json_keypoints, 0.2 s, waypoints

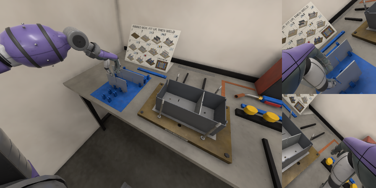R 489 -251 251, 0 0 -100, 96 30 0, 72, tips 15 -12 123, 16 105 124, 6 44 74, -10 40 66. L 492 408 133, 5 -2 -100, -97 23 -5, 21, tips 15 -29 124, 21 -65 125, 4 -65 125, -12 -66 122. Base. Camera 172 42 433, 60 36 -71, 52 -85 0
{"right": {"points": [489.2, -250.9, 371.1, 445.6, -264.5, 251.1, 533.1, -237.4, 251.2], "thumb": [15.3, -12.1, 123.1], "index": [15.5, 105.3, 123.9], "middle": [6.0, 43.6, 74.4], "ring": [-9.8, 40.4, 66.1]}, "left": {"points": [485.6, 410.6, 253.2, 471.6, 412.9, 132.3, 511.5, 403.4, 134.5], "thumb": [15.1, -28.8, 124.1], "index": [21.4, -65.0, 125.0], "middle": [3.8, -64.8, 125.1], "ring": [-12.1, -65.6, 121.9]}, "base": [0.0, 0.0, 0.000]}

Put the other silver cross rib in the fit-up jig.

{"right": {"points": [489.3, -251.2, 371.1, 446.0, -264.7, 251.0, 532.9, -237.7, 251.1], "thumb": [15.6, -11.3, 123.3], "middle": [6.0, 43.6, 74.3], "ring": [-9.8, 40.5, 66.1]}, "left": {"points": [485.3, 409.8, 223.5, 471.4, 412.4, 102.6, 512.1, 404.0, 104.9], "thumb": [15.0, -28.1, 124.1], "middle": [3.9, -64.1, 124.5], "ring": [-12.1, -65.7, 121.9]}}
